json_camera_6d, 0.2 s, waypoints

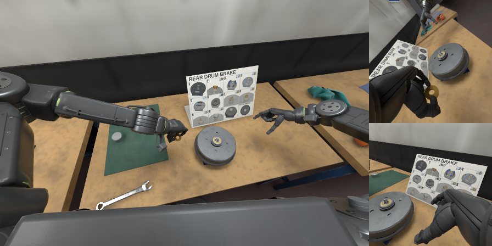R 345 6 548, -52 64 56, -36 -76 54, 51, tips 13 -4 105, 13 82 105, 5 37 63, -8 34 55, -18 32 50. L -29 63 527, -1 58 81, -83 45 -33, 15, tips 14 -20 91, 15 -58 92, 5 -38 54, -8 -35 49, -18 -34 44. Base. Head -3 54. Camera 640, 0 -58 -81
{"right": {"position": [0.345, 0.006, 0.548], "rotation": [-0.776, -0.079, -0.626, -0.358, -0.762, 0.540], "gripper": 0.051, "thumb": [0.013, -0.004, 0.105], "index": [0.013, 0.082, 0.105], "middle": [0.005, 0.037, 0.063], "ring": [-0.008, 0.034, 0.055], "little": [-0.018, 0.032, 0.050]}, "left": {"position": [-0.029, 0.063, 0.527], "rotation": [0.562, 0.677, -0.476, -0.827, 0.454, -0.331], "gripper": 0.015, "thumb": [0.014, -0.020, 0.091], "index": [0.015, -0.058, 0.092], "middle": [0.005, -0.038, 0.054], "ring": [-0.008, -0.035, 0.049], "little": [-0.018, -0.034, 0.044]}, "base": [0.000, 0.000, 0.000], "head": [-0.050, 0.950]}

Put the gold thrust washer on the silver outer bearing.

{"right": {"position": [0.345, 0.006, 0.547], "rotation": [-0.776, -0.078, -0.626, -0.358, -0.762, 0.540], "gripper": 0.050, "thumb": [0.014, -0.003, 0.105], "index": [0.013, 0.082, 0.106], "middle": [0.005, 0.037, 0.062], "ring": [-0.008, 0.034, 0.055], "little": [-0.018, 0.032, 0.050]}, "left": {"position": [0.093, 0.052, 0.535], "rotation": [0.387, 0.751, -0.536, -0.922, 0.313, -0.228], "gripper": 0.000, "thumb": [0.014, -0.023, 0.090], "index": [0.014, -0.054, 0.090], "middle": [0.005, -0.038, 0.054], "ring": [-0.008, -0.034, 0.049], "little": [-0.018, -0.034, 0.044]}, "base": [0.000, 0.001, 0.000], "head": [-0.051, 0.950]}
